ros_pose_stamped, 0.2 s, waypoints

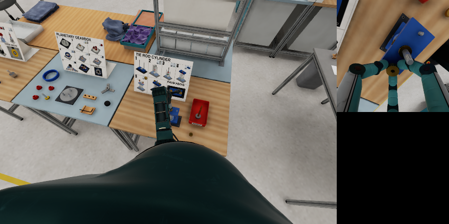R 550 141 957, 0 0 -100, -100 -5 0, 23, tips 0 -20 152, 17 10 151, -17 10 152. Base. Camera 95 14 1720, 48 11 -87, 21 -98 0
pose: {position: {x: 0.5499, y: 0.1406, z: 0.9573}, orientation: {x: -0.726, y: 0.688, z: -0.002, w: 0.000}}
gripper: {position: 0.0228}
thumb: {thumb_x: 0.0000, thumb_y: -0.0196, thumb_z: 0.1521}
index: {index_x: 0.0168, index_y: 0.0097, index_z: 0.1514}
middle: {middle_x: -0.0174, middle_y: 0.0101, middle_z: 0.1519}
base: {forward: 0.0000, left: 0.0000, turn_left: 0.000}

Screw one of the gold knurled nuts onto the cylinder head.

pose: {position: {x: 0.5499, y: 0.1405, z: 0.9575}, orientation: {x: -0.726, y: 0.688, z: -0.002, w: 0.000}}
gripper: {position: 0.0048}
thumb: {thumb_x: 0.0000, thumb_y: -0.0027, thumb_z: 0.1432}
index: {index_x: -0.0031, index_y: -0.0017, index_z: 0.1390}
middle: {middle_x: 0.0035, middle_y: -0.0019, middle_z: 0.1384}
base: {forward: -0.0001, left: 0.0000, turn_left: 0.000}
